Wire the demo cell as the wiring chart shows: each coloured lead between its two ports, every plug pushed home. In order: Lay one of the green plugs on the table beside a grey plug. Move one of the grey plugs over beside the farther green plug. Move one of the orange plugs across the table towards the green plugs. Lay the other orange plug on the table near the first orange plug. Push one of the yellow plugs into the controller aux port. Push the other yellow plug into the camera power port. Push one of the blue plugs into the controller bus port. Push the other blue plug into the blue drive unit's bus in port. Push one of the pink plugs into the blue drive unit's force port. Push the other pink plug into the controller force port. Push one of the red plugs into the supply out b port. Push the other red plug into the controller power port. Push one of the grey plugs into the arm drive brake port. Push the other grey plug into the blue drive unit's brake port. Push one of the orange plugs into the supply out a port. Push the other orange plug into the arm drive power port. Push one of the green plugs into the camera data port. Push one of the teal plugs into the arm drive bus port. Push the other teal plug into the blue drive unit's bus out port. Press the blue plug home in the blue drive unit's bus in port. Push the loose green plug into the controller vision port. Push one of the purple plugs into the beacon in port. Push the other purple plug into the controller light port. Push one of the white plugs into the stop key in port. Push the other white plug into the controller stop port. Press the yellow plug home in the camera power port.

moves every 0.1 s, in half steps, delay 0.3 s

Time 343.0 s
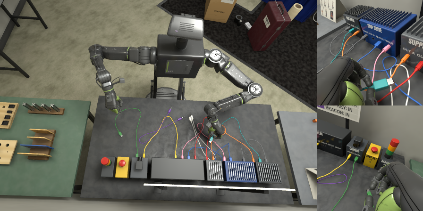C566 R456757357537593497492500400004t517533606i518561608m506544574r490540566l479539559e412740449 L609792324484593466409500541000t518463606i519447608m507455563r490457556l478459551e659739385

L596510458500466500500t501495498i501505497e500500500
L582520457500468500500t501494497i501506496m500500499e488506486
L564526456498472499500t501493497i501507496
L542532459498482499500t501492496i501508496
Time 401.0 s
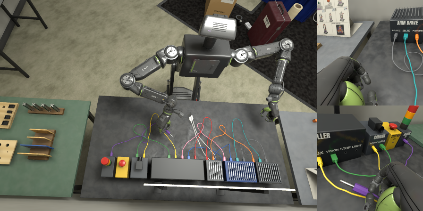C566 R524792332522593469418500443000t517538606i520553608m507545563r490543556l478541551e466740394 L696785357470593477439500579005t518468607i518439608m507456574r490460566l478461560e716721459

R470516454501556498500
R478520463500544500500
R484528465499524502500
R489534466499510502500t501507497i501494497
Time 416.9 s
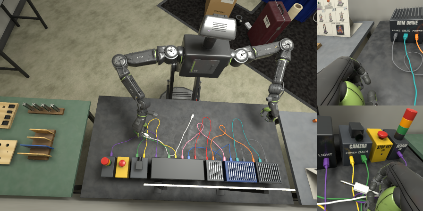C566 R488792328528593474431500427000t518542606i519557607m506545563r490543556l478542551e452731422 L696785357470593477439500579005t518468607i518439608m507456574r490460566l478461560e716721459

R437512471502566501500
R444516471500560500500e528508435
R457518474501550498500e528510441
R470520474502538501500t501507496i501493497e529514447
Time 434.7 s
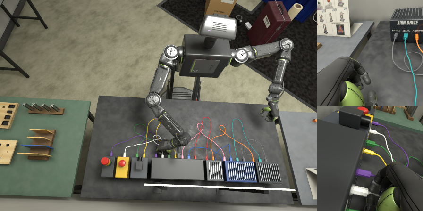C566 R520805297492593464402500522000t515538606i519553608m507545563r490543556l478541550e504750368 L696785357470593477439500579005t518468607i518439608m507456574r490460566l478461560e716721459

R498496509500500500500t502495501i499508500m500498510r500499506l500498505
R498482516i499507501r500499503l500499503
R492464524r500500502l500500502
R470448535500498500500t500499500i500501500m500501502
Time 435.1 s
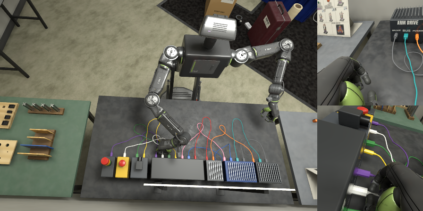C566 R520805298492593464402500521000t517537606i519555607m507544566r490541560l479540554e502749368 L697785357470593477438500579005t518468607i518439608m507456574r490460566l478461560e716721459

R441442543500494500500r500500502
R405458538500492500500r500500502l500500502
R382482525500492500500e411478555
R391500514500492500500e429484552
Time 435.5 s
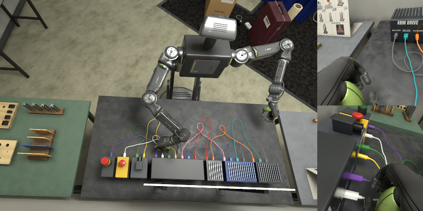C566 R519800301492593463402500521004t518533607i518562608m507543573r490540564l478539557e496746370 L697785357470593477439500579005t518468607i518439608m507456574r490460566l478461560e716721459

R415504508500494500500e451488540
R454504504l501500500
hold
R499498502
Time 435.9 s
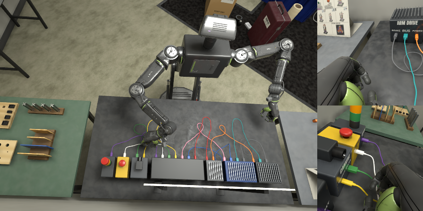C566 R496793308495593463401500515005t518532607i518562608m507544574r490540566l478539560e478742381 L696785357470593477439500579005t518468607i518439608m507456574r490460566l478461560e716721459

hold
R498500499
R498508483
R499518469
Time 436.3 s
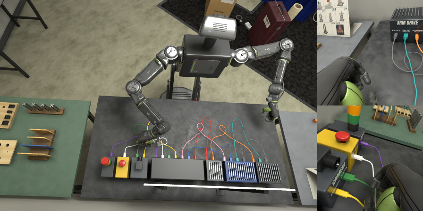C566 R490794309495593463401500514005t518532607i518562608m507544574r490540566l479539560e475741384 L696785357470593477439500579005t518468607i518439608m507456574r490460566l478461560e716721459

R499530459
R499538459
R498538473
R499530489
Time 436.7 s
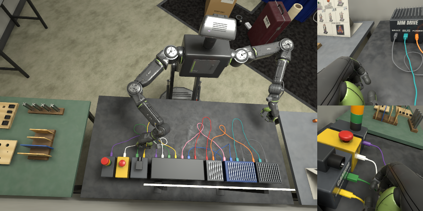C566 R490796305495593463401500514005t518532607i518562608m507544574r490540566l479539560e477742382 L696785357470593477439500579005t518468607i518439608m507456574r490460566l478461560e716721459

R498516499
hold
hold
hold
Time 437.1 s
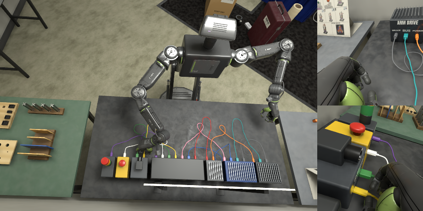C566 R490804298495593463401500514005t518532607i518562608m507544574r490540566l479539560e483746379 L696785357470593477439500579005t518468607i518439608m507456574r490460566l478461560e716721459

Rt500505500i501495500
hold
Ri501495500
Rt500497500i500495500
Rt500498499i500498499
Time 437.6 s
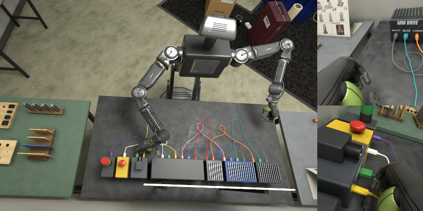C566 R490805298495593463401500514004t518533607i518561608m507544574r490540566l479539560e483746379 L696785357470593477439500579005t518468607i518439608m507456574r490460566l478461560e716721459

Rt500503497i500495497m500500498r500500498l500500498
Rt501508496i502493495m500500497r500500497
Rt501508496m500500497l501500497
Rt501510496i502491495m500500497r500500497
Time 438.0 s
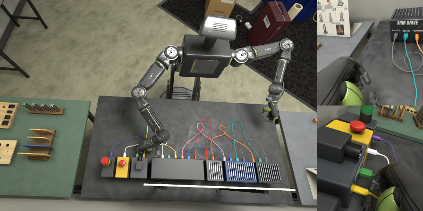C566 R490805298495593463401500514001t518534607i519556608m507544574r490540566l479539560e483746379 L696785357470593477439500579005t518468607i518439608m507456574r490460566l478461560e716721459

Rm500500497r500500497l501500497
Rt500507497i500493496m500500497
Rt500504498i500495497m500500497r500500497l500500498
Ri500495497m500500497r500500497l500500498
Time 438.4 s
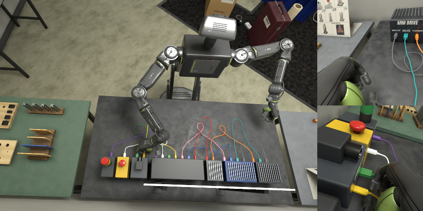C566 R490805299495593463401500514000t518535606i520556608m507544571r490540563l479539557e483747379 L696785357470593477439500579005t518468607i518439608m507456574r490460566l478461560e716721459

Rm500500497l500500498
Rm500500497r499501498l500501498
Rt501503498m500501498
R498498499
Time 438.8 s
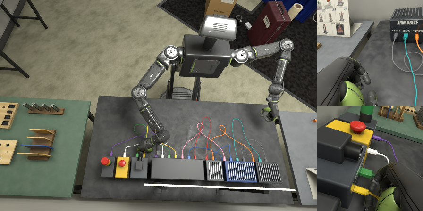C566 R490805298495593463401500514000t518535607i519556608m507544567r491540560l479539554e483746379 L696785357470593477439500579005t518468607i518439608m507456574r490460566l478461560e716721459

R501496493498508499500r500502500l500501500
R501496486496516499500m500500501
Rt501505498r500501499
Rm500500499
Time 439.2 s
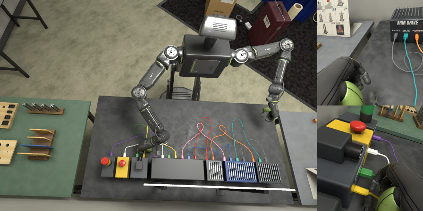C566 R490805298495593463401500515001t517535606i519556608m507545564r490541558l479540552e483746378 L696785357470593477439500579005t518468607i518439608m507456574r490460566l478461560e716721459

Rt502506498i501494497l500501499
Ri501493497r500501499
Rt502505498i501494497
R497498500t501502499i501498499r499500500l500499500
R498498506t500499500i500501500m500500501r500499501l500499501
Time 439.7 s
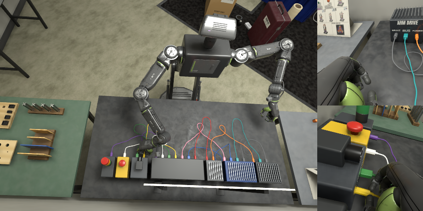C566 R490805297492592462402500521001t517535606i519557608m507545563r490542557l478542552e486747377 L696785357470593477439500579005t518468607i518439608m507456574r490460566l478461560e716721459

R497500508500502500500t500496500i500503500
R497496508t499494500i499506500
R498482516t499485501i498518499m500499505r500500502l500500502
R499466524500498500500t498483502i497520501m500499507l500500503e476478512
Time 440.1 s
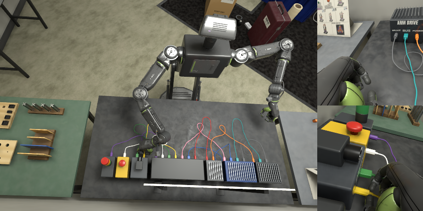C566 R490805298492592462402500521001t517534606i519557608m507545564r490542557l478541552e485747377 L696785357470593477438500579005t518468607i518439608m507456574r490460566l478461560e716721459

R499450540500492500500t499487502m500499507r500499506l501498505
R500440556500482500500m500500505l501499503
R499434576500470500500r500499504
R499432593502462501500m499500502r500499503l500500502
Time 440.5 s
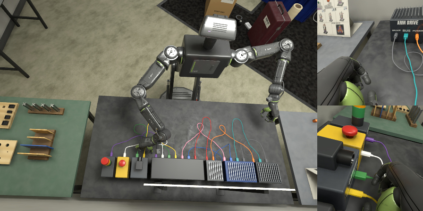C566 R490800301492592461402500520026t516518608i516576609m507544570r490542559l478541554e482745379 L696785357470593477439500579005t518468607i518439608m507456574r490460566l478461560e716721459

R497436604502460501500r500500502
R500444604502460501500r500500502
R501458590503466500500l501500501e452468584
R502470570503474500500
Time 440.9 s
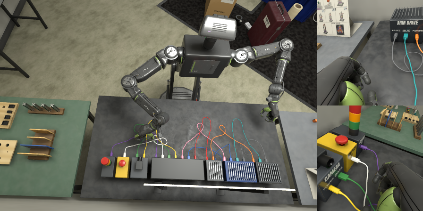C566 R491786319501592461400500497031t515515608i515579609m506544573r490540565l478540558e467739392 L696785357470593477439500579005t518468607i518439608m507456574r490460566l478461560e716721459

R502484537502484501500
R501494511
hold
hold
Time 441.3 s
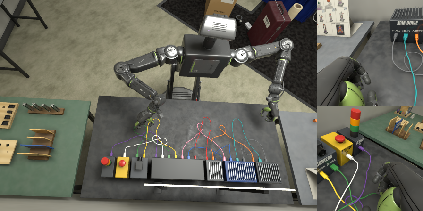C566 R492778335509592463403500477031t515515608i515579609m506544574r490540566l479539559e456733410 L696785357470593477439500579005t518468607i518439608m507456574r490460566l478461560e716721459

hold
hold
hold
hold
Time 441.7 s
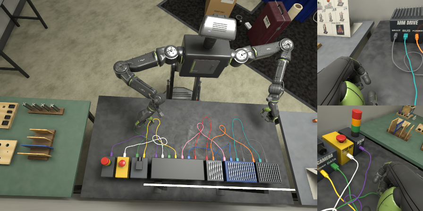C566 R492778336509593464403499474031t515515608i515579609m506544574r490540566l479540559e456732411 L696785357470593477439500579005t518468607i518439608m507456574r490460566l478461560e716721459

R500500500
hold
hold
hold
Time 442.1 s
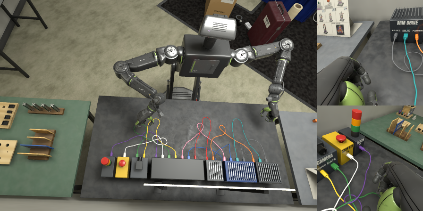C566 R492778336509593464403500474031t515515608i515579609m506544574r490540566l479540559e456732411 L696785357470593477439500579005t518468607i518439608m507456574r490460566l478461560e716721459

hold
hold
hold
hold
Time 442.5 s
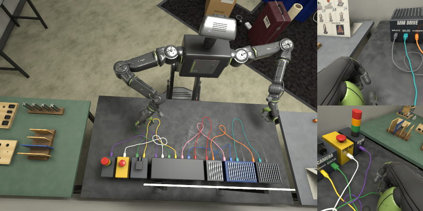C566 R492778336509593464403500474031t515515608i515579609m506544574r490540566l479540559e456732411 L696785357470593477439500579005t518468607i518439608m507456574r490460566l478461560e716721459

done
